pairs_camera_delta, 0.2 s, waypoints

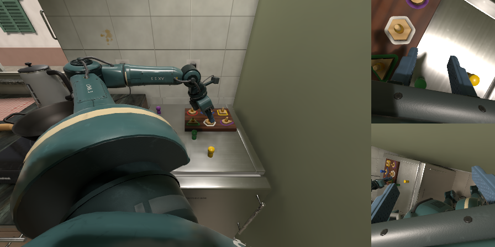R 255 44 -236, 37 23 90, 44 81 -39, 110. L 104 -31 600, 43 62 65, 27 60 -75, 46. Base. Head 60 38. Camera 469, 0 -79 -62

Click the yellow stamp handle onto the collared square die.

R: position x=+0 y=+0 z=+0 | L: position x=-8 y=+48 z=-33 rotation rx=-1.0 ry=+6.8 rz=+9.2 | base forward=+0 left=+0 turn_left=+0.0
